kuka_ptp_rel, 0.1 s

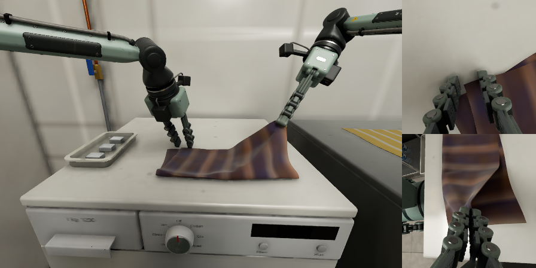R joints 129 32 -127 60 -21 101 -45, 578 -171 107, -29 50 -82, 86 -24 -45, 2. L joints -51 147 65 99 103 -63 47, 625 77 27, 44 -16 -88, -27 -96 4, 27. Torso joints 173. Camera 161 4 223, 93 4 -35, 5 -100 0

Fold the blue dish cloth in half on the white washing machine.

R: GRIP(0.0)
L: PTP_REL {A1 -0.20, A2 -0.02, A3 -0.28, A4 0.30, A5 -0.36, A6 0.44, A7 0.30}
